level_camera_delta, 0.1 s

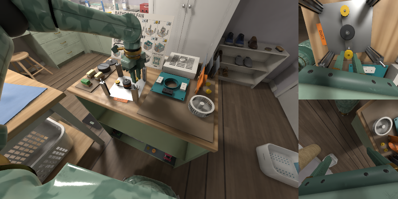R 424 150 133, 0 100 0, -72 0 70, 110. L -65 324 399, 0 100 0, 56 0 83, 25. Base. Head 14 51. Camera 1264, 0 78 63, 100 0 0

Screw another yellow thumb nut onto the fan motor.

R500500500 L500504500500500500493 B500500500
